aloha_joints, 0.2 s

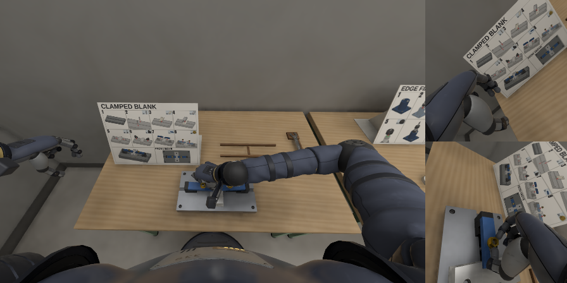R joints 61 30 -102 121 27 -54 51, 353 29 82, -1 2 -100, 55 83 1, 8, tips 18 30 106, 18 63 108, 7 44 72, -10 41 63, -22 41 57. L joints 99 116 -99 132 82 -55 8, 351 429 273, 0 0 -100, -98 18 0, 49, tips 15 -15 124, 24 -78 125, 6 -79 125, -10 -40 66, -21 -39 60. Torso joints 838. Base. Camera 124 -2 680, 59 -1 -80, -1 -100 0
[1.728, 2.017, -1.720, 2.299, 1.439, -0.966, 0.132, 0.51, 0.015, -0.015, 0.124, 0.024, -0.078, 0.125, 0.006, -0.079, 0.125, -0.010, -0.040, 0.066, -0.021, -0.039, 0.060, 1.058, 0.532, -1.773, 2.113, 0.464, -0.938, 0.884, 0.09, 0.018, 0.030, 0.106, 0.018, 0.063, 0.108, 0.007, 0.044, 0.072, -0.010, 0.041, 0.063, -0.022, 0.041, 0.057, 0.838, 0.000, 0.000, 0.000]

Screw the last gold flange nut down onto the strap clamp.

[1.728, 2.014, -1.720, 2.299, 1.437, -0.967, 0.135, 0.51, 0.015, -0.015, 0.124, 0.023, -0.078, 0.125, 0.006, -0.078, 0.125, -0.010, -0.041, 0.066, -0.021, -0.039, 0.060, 1.057, 0.531, -1.772, 2.113, 0.462, -0.940, 0.885, 0.09, 0.010, 0.030, 0.106, 0.025, 0.063, 0.108, 0.007, 0.044, 0.072, -0.010, 0.041, 0.063, -0.021, 0.041, 0.057, 0.838, 0.000, 0.000, 0.000]
